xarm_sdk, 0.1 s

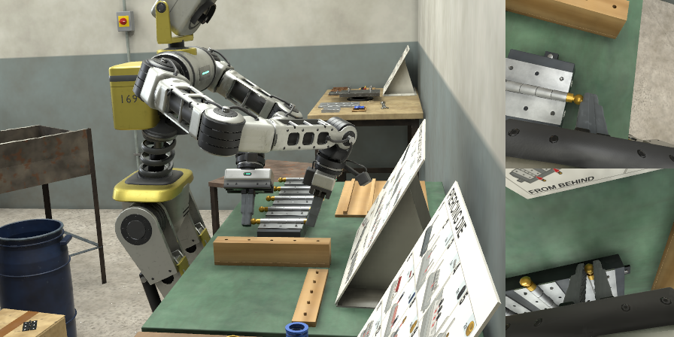R 400 -255 46, -32 1 -95, -3 -100 0, 13. L 248 -249 40, -2 -52 -85, -100 3 0, 0. Base. Camera 541 -1776 511, -17 96 -22, 99 16 -5
right.set_servo_cartesian([399.7, -255.0, 45.8, 179.8, 18.8, -1.9])
right.set_gripper_position(100)
left.set_servo_cartesian([247.9, -249.0, 40.4, 179.9, -31.5, -91.7])
left.set_gripper_position(0)
base.move(0.0, 0.0, 0.0)

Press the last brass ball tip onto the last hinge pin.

right.set_servo_cartesian([396.3, -253.9, 45.9, 179.8, 19.2, -2.0])
right.set_gripper_position(0)
left.set_servo_cartesian([249.2, -249.2, 40.3, 180.1, -31.5, -91.7])
